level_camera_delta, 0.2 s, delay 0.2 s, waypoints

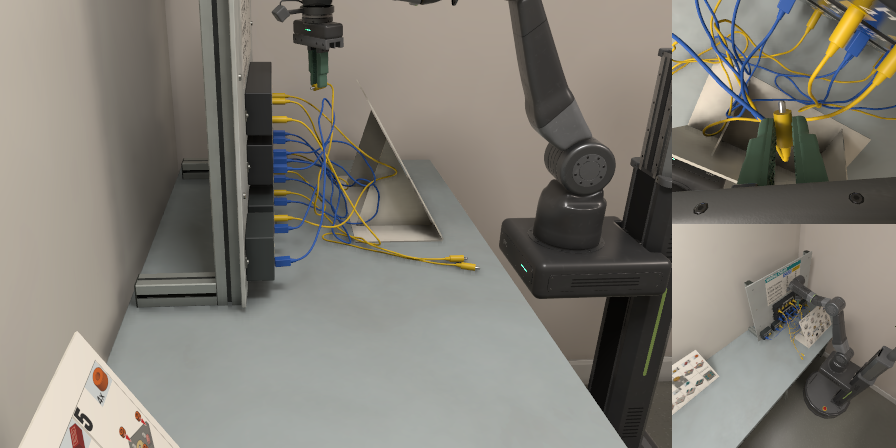R -31 290 1410, 3 100 2, -64 1 77, 12. Base. Camera 613, 1 40 92, 100 -2 0

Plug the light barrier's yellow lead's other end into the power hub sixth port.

R449503582496551510488 B500500500
